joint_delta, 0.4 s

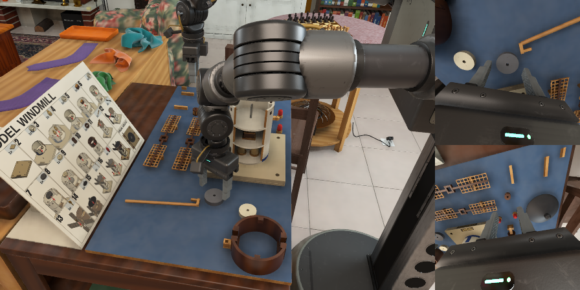R joints 102 5 -130 51 -65 34 -43, 676 -191 163, 0 0 -100, 3 -100 0, 40. L joints 97 20 -127 93 -55 5 -138, 537 203 53, 0 0 -100, 87 -50 0, 66. Torso joints 757. Base. Camera 432 808 661, 13 -78 -61, -99 -17 1

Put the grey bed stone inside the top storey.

R500500500501500499500500 L469492492473517486486500 B500500500
